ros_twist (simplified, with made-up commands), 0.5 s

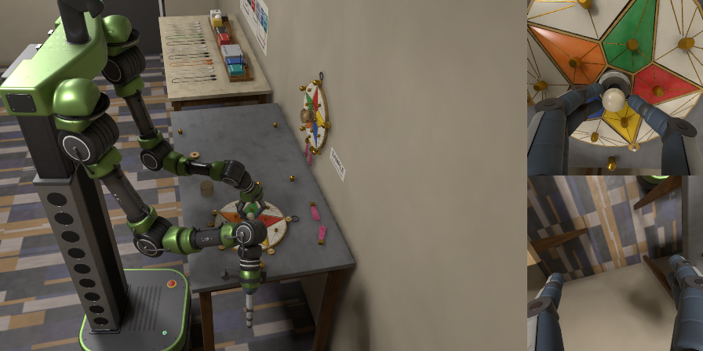R 520 -450 972, 0 0 -100, 0 100 0, 126, tips 0 -75 146, 12 74 147, -12 74 147. L 537 20 863, 0 -1 -100, 99 12 0, 30, tips 0 24 145, 12 -23 147, -12 -23 147. Base. Camera 487 -1216 2110, 6 76 -64, 100 -4 4

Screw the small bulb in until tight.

right_twist: {linear: {x: 0.000, y: 0.000, z: 0.000}, angular: {x: 0.00, y: 0.00, z: 0.00}}
right_gripper: {position: 0.126}
right_thumb: {thumb_x: 0.000, thumb_y: 0.000, thumb_z: 0.000}
right_index: {index_x: 0.000, index_y: 0.000, index_z: 0.000}
right_middle: {middle_x: 0.000, middle_y: 0.000, middle_z: 0.000}
left_twist: {linear: {x: -0.002, y: -0.002, z: 0.000}, angular: {x: 0.00, y: 0.00, z: 1.04}}
left_gripper: {position: 0.031}
left_thumb: {thumb_x: 0.000, thumb_y: 0.000, thumb_z: 0.000}
left_index: {index_x: 0.000, index_y: 0.000, index_z: 0.000}
left_middle: {middle_x: 0.000, middle_y: 0.000, middle_z: 0.000}
cmd_vel: {linear: {x: 0.000, y: 0.000}, angular: {z: 0.000}}
